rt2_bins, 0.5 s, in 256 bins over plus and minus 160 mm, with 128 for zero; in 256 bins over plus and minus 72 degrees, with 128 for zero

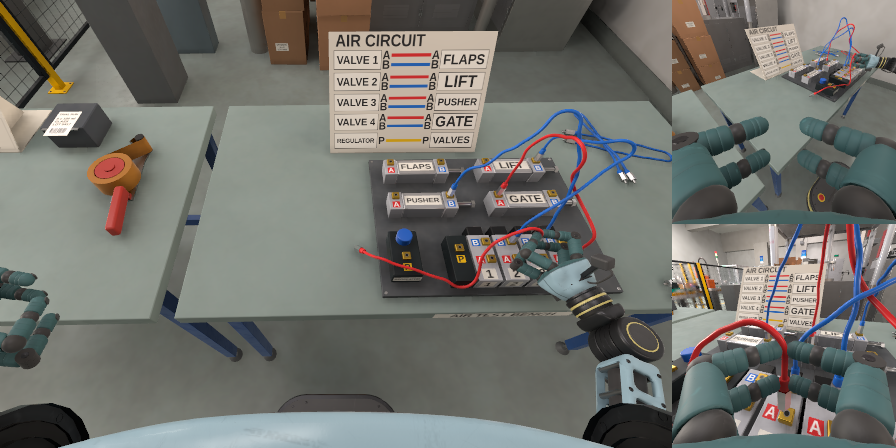R 438 -379 952, 94 33 -5, 33 -95 -1, 2, tips 19 -8 109, 19 10 109, -19 11 107, -19 -11 107. L 265 362 1091, 67 -66 -34, -70 -71 0, 26, tips 19 21 109, 19 -21 109, -19 -21 109, -19 21 109. Base. Head 0 57. Camera 120 0 1479, 54 0 -84, 0 -100 0

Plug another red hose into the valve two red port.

0 129 129 127 128 128 128 255 128 128 128 128 128 128 128 128 128 128 128 128 128 128 128 128 128 128 195 128 128 128 128 128 128 128 128 128 128 128 128 128 128 128 128 128
